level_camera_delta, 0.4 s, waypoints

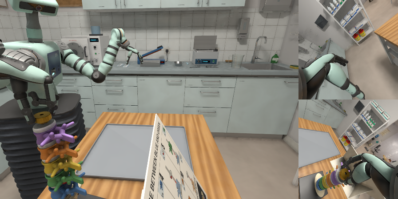R -205 143 288, 0 100 0, 97 0 25, 6, tips -1 26 105, 27 52 106, 5 38 58. L -101 196 1156, 0 100 0, -98 0 -19, 81, tips 13 10 103, 18 -89 104, 3 -90 105. Base. Camera 1305, 0 37 93, 100 1 0

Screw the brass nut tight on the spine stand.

R500500500500500500494t513504498i490495497m500500499 L500500500500500500500 B501501500
